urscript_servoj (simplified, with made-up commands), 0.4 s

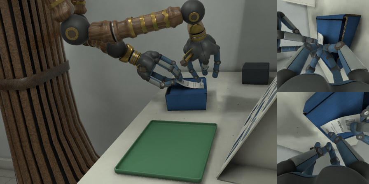R joints -39 17 26 84 15 -89 -96, 648 68 911, 7 42 -90, -37 85 36, 0, tips 0 27 161, 32 5 189, -1 35 190, -32 4 189. L joints -25 -19 -14 103 -60 -51 116, 537 58 895, 85 13 -50, -25 -75 -61, 1, tips 0 12 175, 10 1 175, 0 -10 175, -10 1 175. Torso joints 578. Base. Camera 837 -1153 1254, -35 89 -30, 94 34 -9
right: servoj([-0.6880, 0.3031, 0.4598, 1.4666, 0.2685, -1.5557, -1.6827])
right: rq_move(255)
right: set_thumb([0.000, 0.027, 0.161])
right: set_index([0.032, 0.005, 0.189])
right: set_middle([-0.001, 0.035, 0.190])
right: set_ring([-0.032, 0.004, 0.189])
left: servoj([-0.4440, -0.3315, -0.2371, 1.7957, -1.0404, -0.8873, 2.0216])
left: rq_move(253)
left: set_thumb([0.000, 0.012, 0.175])
left: set_index([0.010, 0.001, 0.175])
left: set_middle([0.000, -0.010, 0.175])
left: set_ring([-0.010, 0.001, 0.175])
set_torso([0.578])
set_base([0.000, 0.000, 0.0000])

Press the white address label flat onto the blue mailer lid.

right: servoj([-0.6813, 0.3013, 0.4568, 1.4203, 0.2724, -1.5110, -1.6990])
right: set_thumb([0.000, 0.030, 0.159])
right: set_middle([-0.001, 0.032, 0.189])
right: set_ring([-0.031, 0.003, 0.190])
left: servoj([-0.4430, -0.3302, -0.2382, 1.7809, -1.0473, -0.8800, 2.0348])
left: rq_move(255)
left: set_thumb([0.000, 0.001, 0.169])
left: set_index([-0.008, 0.001, 0.163])
left: set_middle([0.000, 0.009, 0.163])
left: set_ring([0.007, 0.001, 0.164])
set_base([0.000, 0.000, -0.0001])
